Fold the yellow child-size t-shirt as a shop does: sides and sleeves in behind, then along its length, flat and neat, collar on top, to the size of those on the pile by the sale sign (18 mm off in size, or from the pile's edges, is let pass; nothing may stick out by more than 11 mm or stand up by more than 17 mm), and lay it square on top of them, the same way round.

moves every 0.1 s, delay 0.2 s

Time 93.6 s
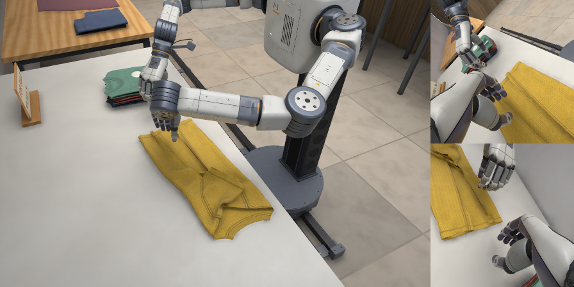C542 R451651472497600494467493406031t515524625i521569626m504570625r487571622l472572609e462604580 L465650424499600503524503403031t515477624i521432625m504430625r488429621l472427609e549611396

R513500497500483500500 L486501502501494500500i500497501
R513500495500483500500 L486502504500495501500t500502500m500499500
R513502494500484500500 L486503507499495501500
R514504493501484500500 L486505508500495500500
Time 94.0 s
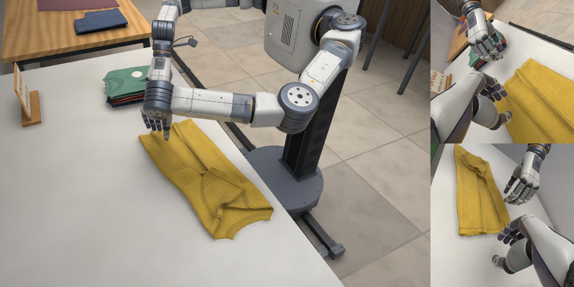C542 R457651471499600495495494400031t515524625i521569626m504570625r487571622l472572609e462605579 L458650426499600504534504406031t515476624i521430626m504431625r488429621l472428609e544610399

R513505492501485500500 L486506509500495500500
R512505490500485500500 L486507509500495500500
R513506489500486500500 L487507511500495500500
R513507488501486500500e500503483 L487508512500495500500
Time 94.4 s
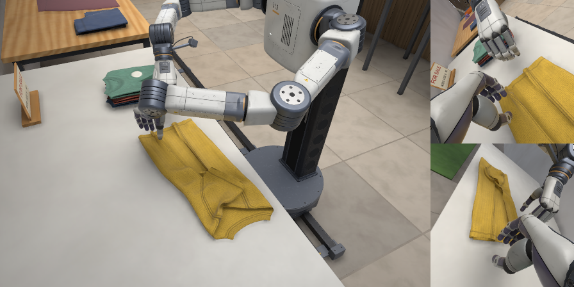C542 R462653467500600495518495402031t515524625i521569626m504570625r487571622l472572609e462607574 L452653429499600503541503409032t515476624i521430626m504430625r488429621l472428609e540611402

R512507488501487500500 L488508512500496500500
R511507487500487500500 L488508511500496501500
R511508488500488500500 L489508512500496501500
R510507489500489500500 L490507511500496500500
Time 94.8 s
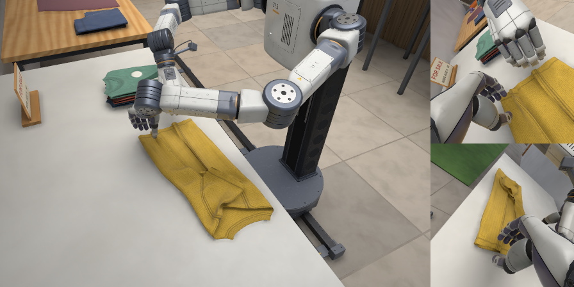C542 R467656463501600496534496406031t515524625i521569626m504570625r487571622l472572609e462608569 L448656434499600503546503411032t515476624i521430626m504430625r488429621l472428609e537612405

R509507489500490500500 L492507511500497500500
R507506490500491500500 L493506510500497500500
R504503493500495500500 L496504506
hold
